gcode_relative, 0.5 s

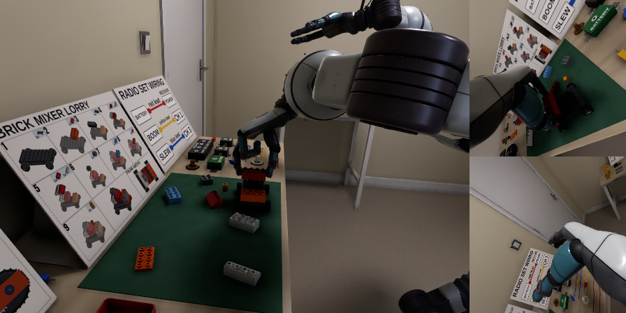R 482 -538 450, 97 7 -25, 1 -98 -22, 119, tips 21 -14 152, 30 130 154, 6 130 155. L 679 -208 93, 9 46 -88, -98 18 -1, 36, tips 21 -20 153, 22 -97 154, 9 -56 78. Base. Camera 825 539 414, -11 -93 -35, -99 11 4

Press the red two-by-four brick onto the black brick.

T2 G91 G1 X-0.6 Y1.4 Z-7.4 A0.4 B0.1 C0.5 S20.6
